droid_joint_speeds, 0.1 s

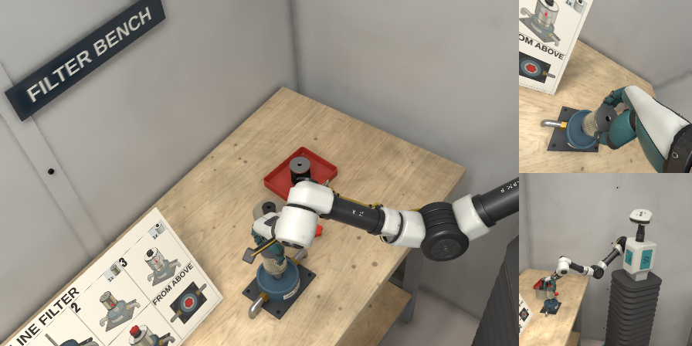R joints 48 -9 73 143 96 -136, 640 -126 156, 0 0 -100, 63 -77 0, 46, tips 14 15 124, 24 75 125, 6 77 125, -10 43 56, -22 42 51. Torso joints 451. Base. Camera 454 576 1254, 16 -64 -75, -99 -11 -12

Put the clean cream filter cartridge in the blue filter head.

[-0.05, -0.01, 0.06, -0.02, 0.01, -0.01, 0.67, 0.000, 0.000, 0.000, 0.000, 0.000, 0.000, 0.000, 0.000, 0.000, 0.000, 0.000, 0.000, 0.000, 0.000, 0.000, 0.000, 0.000, 0.000, 0.00]
